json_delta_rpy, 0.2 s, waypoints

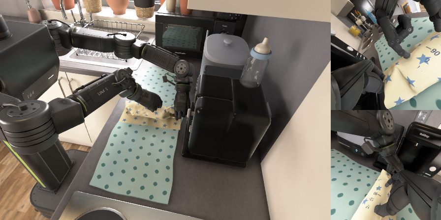R 548 68 71, -2 38 -92, 100 4 -1, 34, tips 12 7 104, 12 71 105, 5 37 62, -8 34 56, -18 33 50. L 656 69 21, 0 0 -100, -13 99 0, 0, tips 12 -33 106, 14 -43 105, 5 -38 52, -9 -36 47, -18 -35 43. Camera 709 -511 615, -13 71 -69, 98 21 3

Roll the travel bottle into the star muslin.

{"right": {"position": {"x": 0.8, "y": -3.9, "z": -6.0}, "rotation": {"roll": -0.1, "pitch": 0.1, "yaw": -1.7}, "thumb": {"thumb_x": -0.3, "thumb_y": -0.3, "thumb_z": -0.1}, "index": {"index_x": 0.0, "index_y": 0.7, "index_z": -0.1}, "middle": {"middle_x": -0.1, "middle_y": 0.2, "middle_z": -0.8}, "ring": {"ring_x": 0.0, "ring_y": 0.0, "ring_z": 0.1}, "little": {"little_x": 0.1, "little_y": -0.3, "little_z": -0.6}}, "left": {"position": {"x": -0.5, "y": 0.2, "z": 0.2}, "rotation": {"roll": 0.1, "pitch": 0.2, "yaw": 0.1}, "thumb": {"thumb_x": 3.0, "thumb_y": -23.2, "thumb_z": -9.9}, "index": {"index_x": 3.8, "index_y": 18.2, "index_z": -8.7}, "middle": {"middle_x": 0.0, "middle_y": 0.0, "middle_z": -0.1}, "ring": {"ring_x": 0.5, "ring_y": 1.3, "ring_z": 1.3}, "little": {"little_x": 0.5, "little_y": 0.8, "little_z": 0.7}}}
